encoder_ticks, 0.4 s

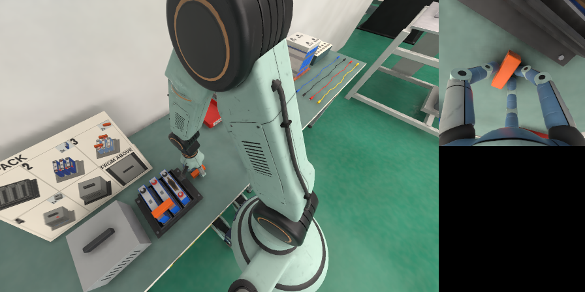R joints -8 15 135 -5 21 13, 301 45 17, -2 -1 -100, 100 -2 -2, 26, tips 0 -33 146, 12 7 148, -14 8 148. Torso joints 216. Base. Camera 25 162 650, 39 -37 -84, -69 -72 0
1959,2223,3587,1996,2283,2201,26,0,-33,146,12,7,148,-14,8,148,216,0,0,2048

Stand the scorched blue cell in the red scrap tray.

1944,2150,3577,2002,2369,2263,23,0,-36,147,10,5,147,-10,6,146,216,0,0,2048
